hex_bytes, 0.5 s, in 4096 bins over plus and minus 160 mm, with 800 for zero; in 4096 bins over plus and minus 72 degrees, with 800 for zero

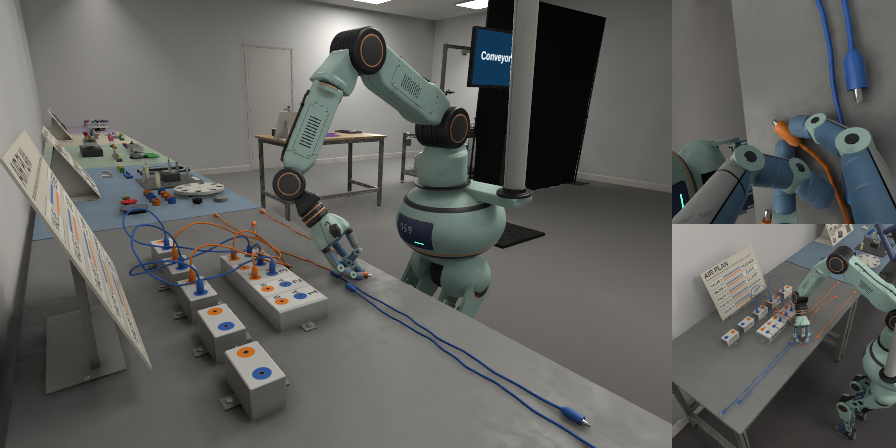R 60 373 845, 65 75 -16, -73 67 16, 21, tips 0 28 103, 14 5 147, -10 7 146. Base. Camera 390, 0 30 95, 100 -1 0

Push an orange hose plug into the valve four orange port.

7FF793785800800800BF78008008008BA7B78047FD7917D7800800800
